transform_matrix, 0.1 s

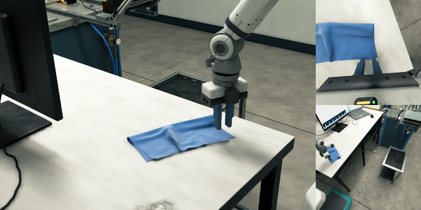R 448 66 49, 0 0 -100, -43 -90 0, 22. Camera -68 900 616, 59 -66 -46, -76 -65 -3
matrix: 0.902 -0.432 -0.005 0.448 -0.432 -0.902 0.005 0.066 -0.007 -0.002 -1.000 0.049; gripper: 0.022

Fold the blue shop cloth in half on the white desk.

matrix: 0.902 -0.432 0.005 0.445 -0.432 -0.902 0.014 0.065 -0.002 -0.015 -1.000 0.040
